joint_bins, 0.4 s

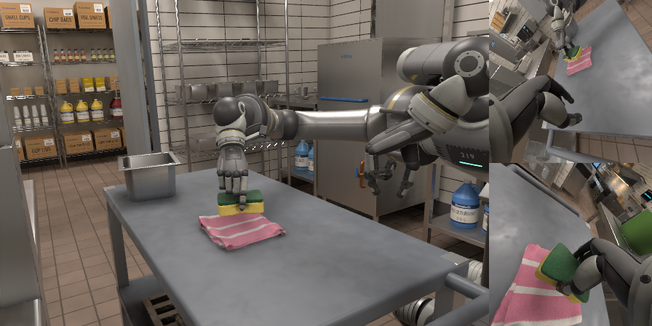R joints 125 62 -71 98 107 -72 -31, 714 -232 929, 0 0 -100, 41 91 0, 28, tips 13 11 105, 12 67 106, 5 37 56, -8 34 50, -18 33 46. L joints 146 51 -80 120 101 -67 13, 620 70 1014, 0 0 -100, -50 87 0, 12, tips 13 -22 104, 13 -57 105, 5 -37 62, -8 -34 55, -17 -32 50. Torso joints 78. Camera 1069 448 1201, -46 -85 -24, -87 48 -4

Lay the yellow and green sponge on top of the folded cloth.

124 129 128 129 127 131 126 48 128 125 128 128 130 128 128 128 130 128 127 130 128 128 129 128 128 128 128 128 128 128 40 128 128 128 128 128 128 128 128 128 128 128 128 128 128 128 128
